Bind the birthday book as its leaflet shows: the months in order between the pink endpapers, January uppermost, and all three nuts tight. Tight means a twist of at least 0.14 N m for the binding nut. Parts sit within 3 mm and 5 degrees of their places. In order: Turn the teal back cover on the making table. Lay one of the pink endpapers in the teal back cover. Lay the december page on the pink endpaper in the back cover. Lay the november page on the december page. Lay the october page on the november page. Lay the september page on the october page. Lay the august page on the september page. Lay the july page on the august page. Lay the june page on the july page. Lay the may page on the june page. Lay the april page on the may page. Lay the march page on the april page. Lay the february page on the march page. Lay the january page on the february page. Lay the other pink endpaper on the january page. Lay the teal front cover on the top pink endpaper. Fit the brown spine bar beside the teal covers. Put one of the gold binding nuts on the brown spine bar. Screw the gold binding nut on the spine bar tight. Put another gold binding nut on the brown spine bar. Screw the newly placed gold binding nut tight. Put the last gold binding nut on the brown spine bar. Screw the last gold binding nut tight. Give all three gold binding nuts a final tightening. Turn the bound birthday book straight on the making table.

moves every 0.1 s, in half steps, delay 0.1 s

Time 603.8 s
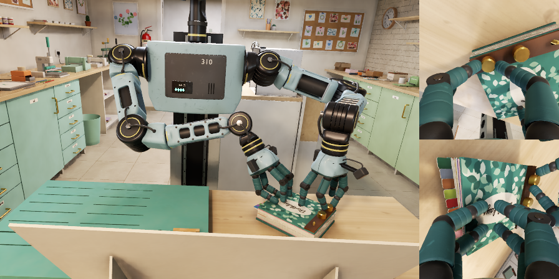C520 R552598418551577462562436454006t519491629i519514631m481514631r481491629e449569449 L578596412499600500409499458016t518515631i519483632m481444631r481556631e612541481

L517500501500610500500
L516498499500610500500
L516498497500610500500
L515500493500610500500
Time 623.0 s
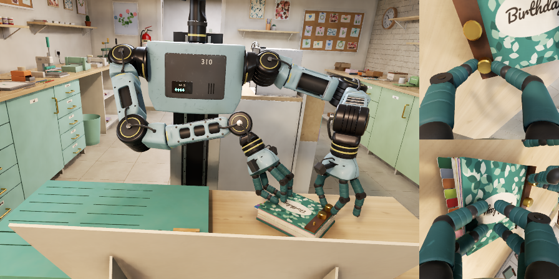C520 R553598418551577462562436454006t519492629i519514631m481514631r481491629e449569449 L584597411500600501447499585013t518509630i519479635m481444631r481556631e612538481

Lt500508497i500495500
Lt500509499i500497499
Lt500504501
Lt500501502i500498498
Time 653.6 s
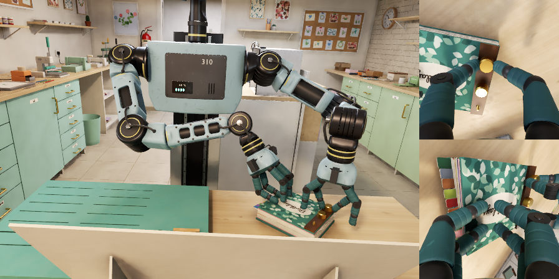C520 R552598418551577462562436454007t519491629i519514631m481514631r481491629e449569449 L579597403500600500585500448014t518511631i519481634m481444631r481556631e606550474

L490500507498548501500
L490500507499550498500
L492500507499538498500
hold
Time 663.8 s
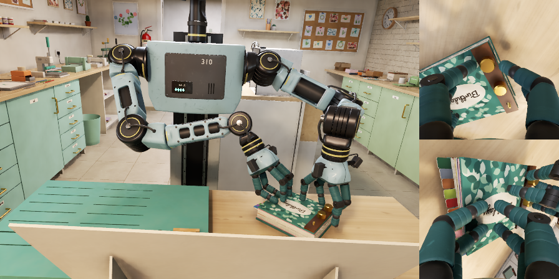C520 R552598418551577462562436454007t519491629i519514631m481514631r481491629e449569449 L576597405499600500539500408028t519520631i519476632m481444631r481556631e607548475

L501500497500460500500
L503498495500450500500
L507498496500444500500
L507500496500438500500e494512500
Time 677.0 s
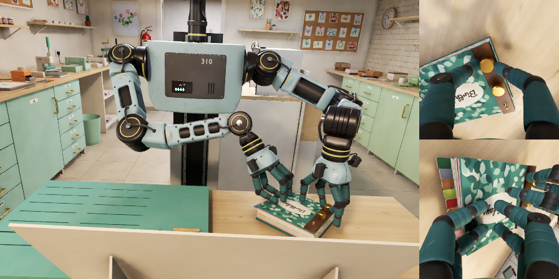C520 R552598418551577462562436454007t519491629i519514631m481514631r481491629e449569450 L576597405499600500544500410014t517512631i519482634m481444631r481556631e607548475

Lt500511499
Lt500507500i500493500
Lt501499500i500499498
Lt501497501i500501498
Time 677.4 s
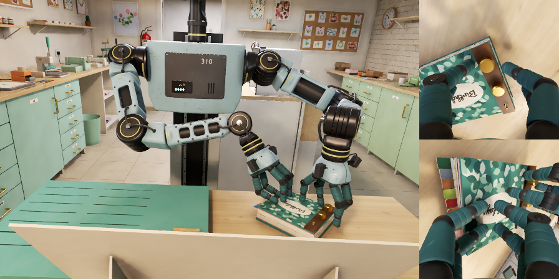C520 R552598418551577462562436454007t519491629i519514631m481514631r481491629e449569450 L576597405499600500544500410034t517524630i519474634m481444631r481556631e607548475

Lt501496500i500502498
Li500502498
hold
Lt501499500
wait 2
L500498500500488500500
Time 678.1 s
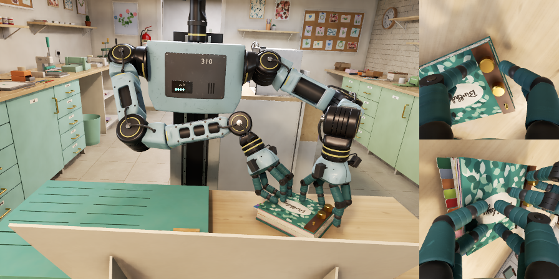C520 R552598418551577462562436454007t519491629i519514631m481514631r481491629e449569450 L576597405499600500544500410027t519520631i519476631m481444631r481556631e607548475

L500498500500476500500
L501498497500462500500
L503500497500454500500e496512499
L505500496500446500500
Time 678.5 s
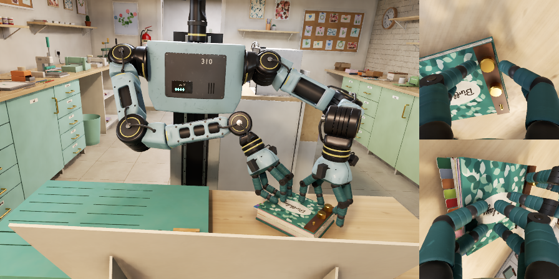C520 R552598418551577462562436454007t519491629i519514631m481514631r481491629e449569450 L577597405499600499556500417027t519520631i519476631m481444631r481556631e607548475

L506500498500442500500
L507498496500440500500
L507500496500440500500
L507500496499444498500
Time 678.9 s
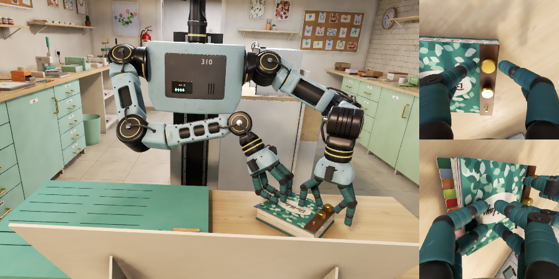C520 R552598418551577462562436454007t519491629i519514631m481514631r481491629e449569449 L578597404499600499580500440027t519520631i519476631m481444631r481556631e606550475

L506500498499448498500
L506500500500456500500
L504500501500464500500
L503500501500478500500
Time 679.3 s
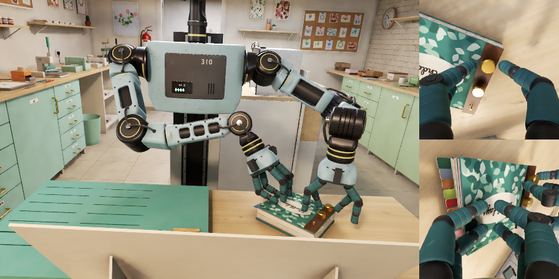C520 R552598418551577462562436454007t519491629i519514631m481514631r481491629e449569449 L579597403500600499594500466027t519520631i519476631m481444631r481556631e606550475

hold
hold
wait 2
Lt500491500i500506501
hold
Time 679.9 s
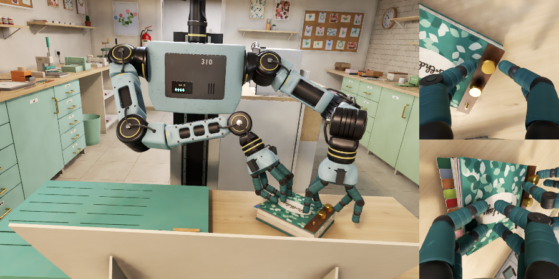C520 R552598418551577462562436454007t519491629i519514631m481514631r481491629e449569449 L580597403500600499596500472027t519520631i519476631m481444631r481556631e606551475

Li500506501
Lt500494499i500507500
Lt499492499i500507500
Lt499490498i500507500
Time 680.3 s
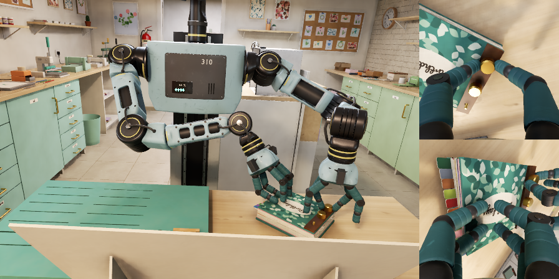C520 R552598418551577462562436454007t519491629i519514631m481514631r481491629e449569449 L580597403500600499596500472015t519513632i519482633m481444631r481556631e606551475

Lt499488497i500507500
Lt500487495i500509499
Lt500486493
L496500501t501486492
Lt501487492
hold
Lt501487492
Lt500486492
L494500502500508500500t500485493
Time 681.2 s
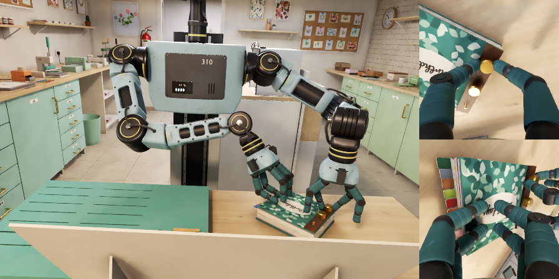C520 R552598418551577462562436454007t519491629i519514631m481514631r481491629e449569449 L580597403500600499596500472014t520512630i519482634m481444631r481556631e606551475

L492500502500522500500t499484494
L490500503500536500500t498484495
L489500504499544498500t497485496
L489502505499540498500t497485496
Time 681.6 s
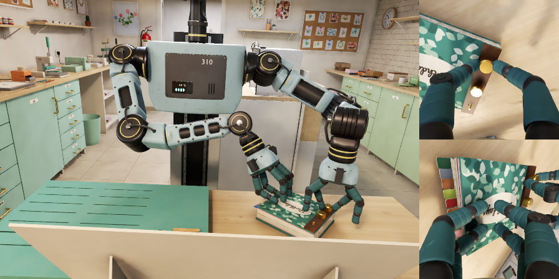C520 R552598418551577462562436454007t519491629i519514631m481514631r481491629e449569449 L580597403500600499592500460014t518511631i519481635m481444631r481556631e606550475

hold
Lt500486494
Lt502487492
hold
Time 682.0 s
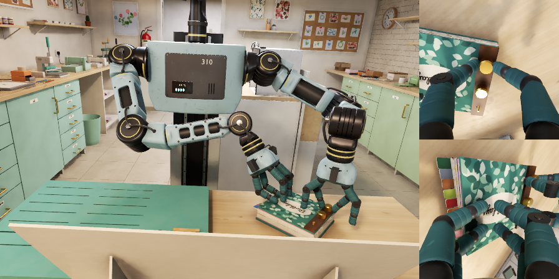C520 R552598418551577462562436454007t519491629i519514631m481514631r481491629e449569449 L579597404500600499585499447013t517511632i519481635m481444631r481556631e606550475

L494500502
L494500502500502500500
L492500502500516500500
L491500505500530500500
L491500505498542501500
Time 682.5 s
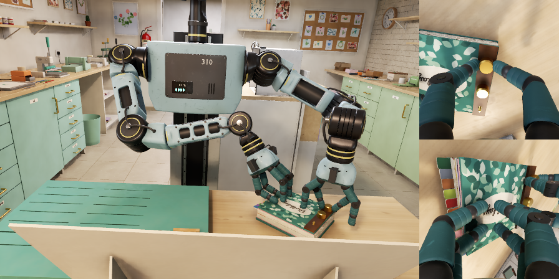C520 R552598418551577462562436454007t519491629i519514631m481514631r481491629e449569449 L579597404500600500582500443014t518511631i519481635m481444631r481556631e606550474

L492500507498544501500
L494500506500534500500
hold
hold
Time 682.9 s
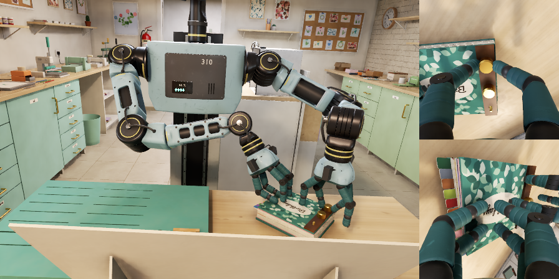C520 R552598418551577462562436454007t519491629i519514631m481514631r481491629e449569449 L578597404499600499568500427014t519511631i519481635m481444631r481556631e607549475

L497500503
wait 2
L495500506497514499500
L494500508497530499500
L492500509500542500500
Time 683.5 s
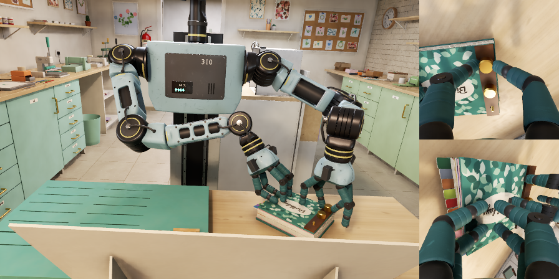C520 R552598418551577462562436454007t519491629i519514631m481514631r481491629e449569449 L578597404499600500566500424014t519511631i519481635m481444631r481556631e607549475

L492500509500546500500
L494500508500534500500t500501500
hold
hold
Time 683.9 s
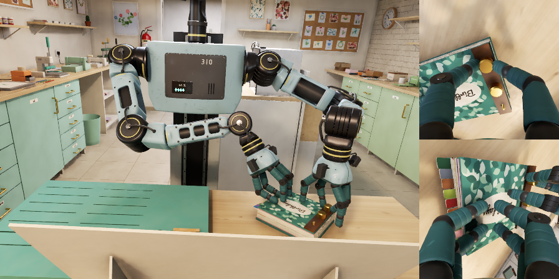C520 R552598418551577462562436454007t519491629i519514631m481514631r481491629e449569449 L577597405499600499546500411014t519512631i519481635m481444631r481556631e607548475

Lt500496499
L500502500t500492499
Lt500489498
Lt500507499i500492500
Lt500508497i500492500
Li500492500
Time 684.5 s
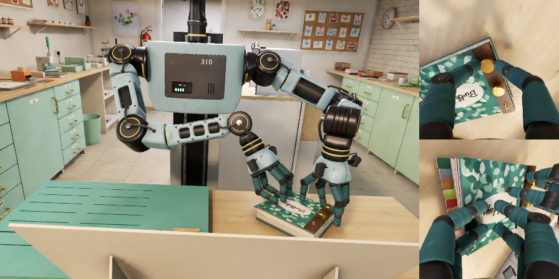C520 R552598418551577462562436454007t519491629i519514631m481514631r481491629e449569449 L577597405499600499544500410016t519514632i519482634m481444631r481556631e607548475

Lt500507499i500492500
Lt500502501i500499499
Lt500499501i500501498
hold
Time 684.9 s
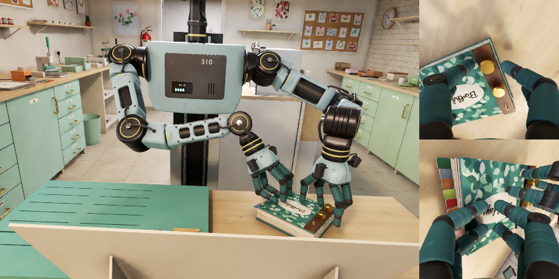C520 R552598418551577462562436454007t519491629i519514631m481514631r481491629e449569449 L577597405499600499544500410032t519522631i519474634m481444631r481556631e607548475

Li500502498
Lt500499500
hold
Li500500499
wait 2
L500498500500488500500
L501498497500476500500
L503498495500462500500
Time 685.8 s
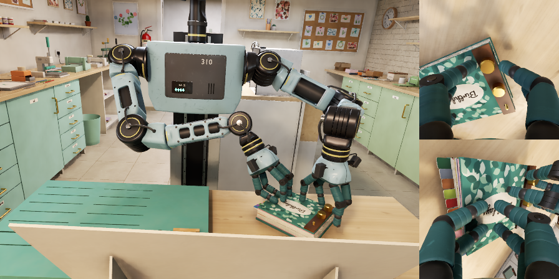C520 R552598418551577462562436454007t519491629i519514631m481514631r481491629e449569449 L577597405499600499545500411028t519520631i519476631m481444631r481556631e607548475

L503498495500454500500
L503498497500446500500
L505500496500442500500
L507500496500440500500
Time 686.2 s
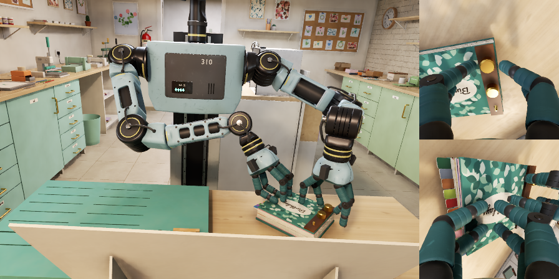C520 R552598418551577462562436454007t519491629i519514631m481514631r481491629e449569449 L577597404499600499562500422028t519520631i519476631m481444631r481556631e607549475

L507500496500440500500
L508498498500444500500
L508498498500448500500
L506498498499456498500
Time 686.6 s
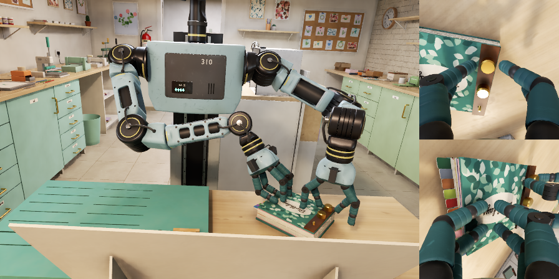C520 R552598418551577462562436454007t519491629i519514631m481514631r481491629e449569449 L579597404499600499587500451028t519520631i519476631m481444631r481556631e606550475

L504500499499466498500
L502500499500478500500
hold
hold
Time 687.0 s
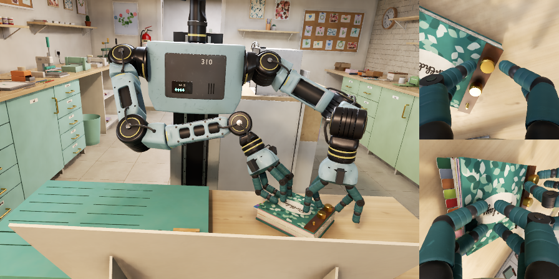C520 R552598418551577462562436454007t519491629i519514631m481514631r481491629e449569449 L580597403500600499596499471028t519520631i519476631m481444631r481556631e606550475

hold
hold
Lt500490500i500506501
hold
Li500506501
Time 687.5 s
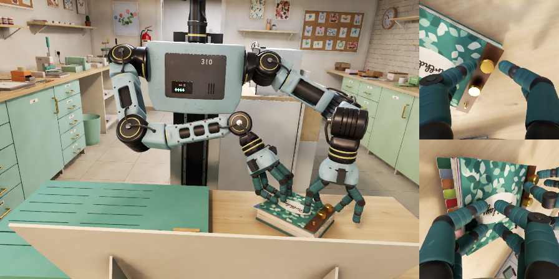C520 R552598418551577462562436454007t519491629i519514631m481514631r481491629e449569449 L580597403500600499596500472025t519518631i519477631m481444631r481556631e606550475

Lt500494500i500507500
Lt499491499i500507500
Lt499488498i500507500
Lt499486496i500508500
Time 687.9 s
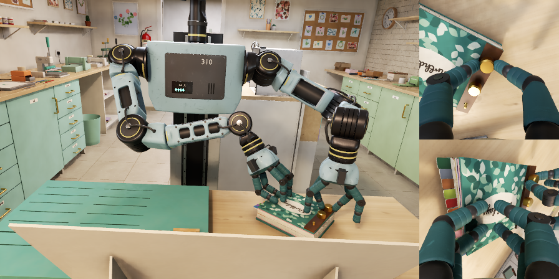C520 R552598418551577462562436454007t519491629i519514631m481514631r481491629e449569449 L580597403500600499596500472015t519512632i519481633m481444631r481556631e606550475

Lt500485493
Lt500486492
Lt501489493
hold
Lt500498498
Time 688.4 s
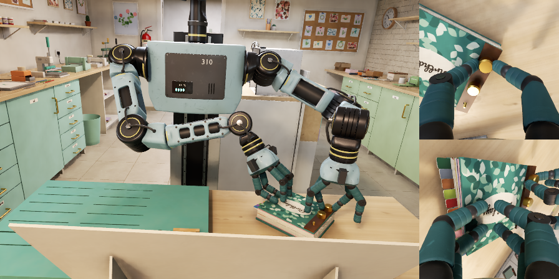C520 R552598418551577462562436454007t519491629i519514631m481514631r481491629e449569449 L580597403500600499596500472014t518510632i519480635m481444631r481556631e606550475

Lt500497498
Lt500495497
L496500501499508498500t500491496
L494500502499522498500t499487495
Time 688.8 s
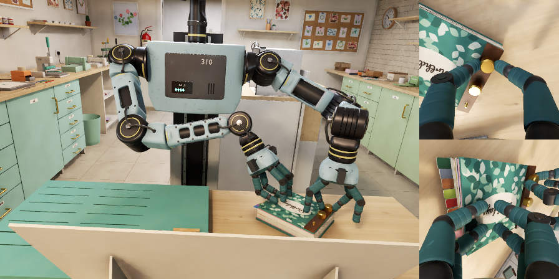C520 R552598418551577462562436454007t519491629i519514631m481514631r481491629e449569449 L580597403499600499596500472015t519513632i519482634m481444631r481556631e606550475

L492500502499536498500t499484495
L490500503500544500500t499484495
L490500503500540500500t499483495
Lt500482493
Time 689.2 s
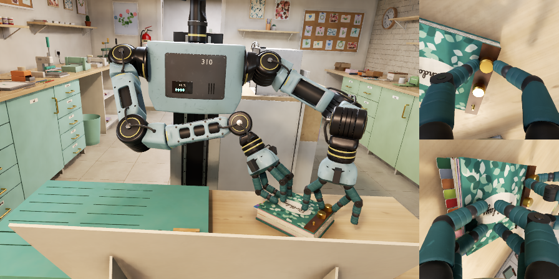C520 R552598418551577462562436454007t519491629i519514631m481514631r481491629e449569449 L579597403500600499589500454014t518511632i519481635m481444631r481556631e606550474

Lt500482491
Lt501482490
Lt501484491
Lt501486491
L493500504500504500500
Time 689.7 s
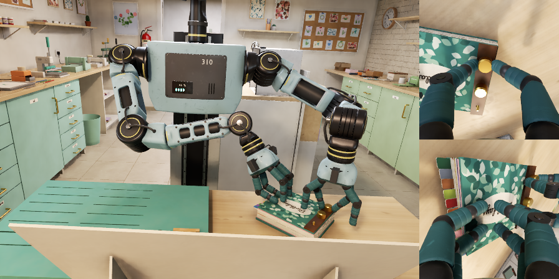C520 R552598418551577462562436454007t519491629i519514631m481514631r481491629e449569449 L579597403500600500585500447014t519509632i519480635m481444631r481556631e606549474

L491500505500516500500
L489500505499530498500t499499500
L490498507497542499500t497499501
L490498507498544501500t496497500
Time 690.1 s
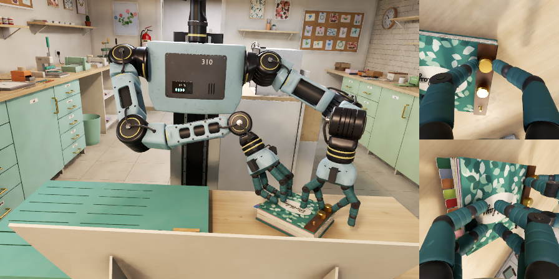C520 R552598418551577462562436454007t519491629i519514631m481514631r481491629e449569449 L578597403500600500581500441014t520511631i519480635m481444631r481556631e606549474

L495500506500532500500t496493499
Lt498489496
Lt501486495
L501500502500502500500t504485493
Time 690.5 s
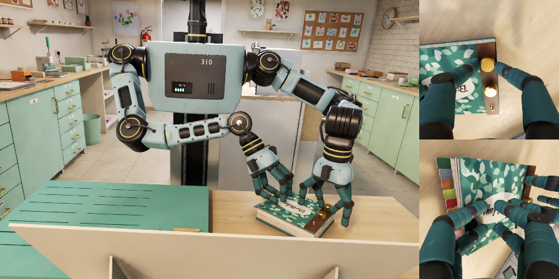C520 R552598418551577462562436454007t519491629i519514631m481514631r481491629e449569449 L577597404500600499568500426014t515512633i519482635m481444631r481556631e607549474

Lt506484491
hold
hold
Lt497501500
